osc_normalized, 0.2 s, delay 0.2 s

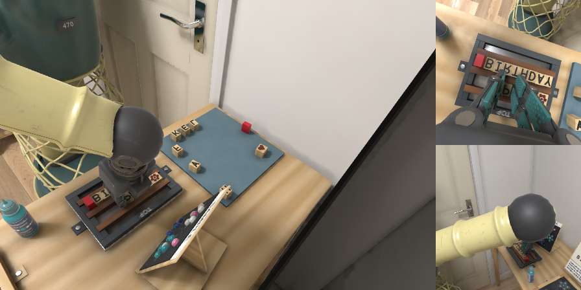R 685 -215 48, -34 3 -94, 9 100 0, 23. Camera 1003 -378 536, -37 60 -71, 79 61 10

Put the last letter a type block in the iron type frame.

[0.001, -0.001, 0.021, 0.000, 0.000, 0.000, 0.43]
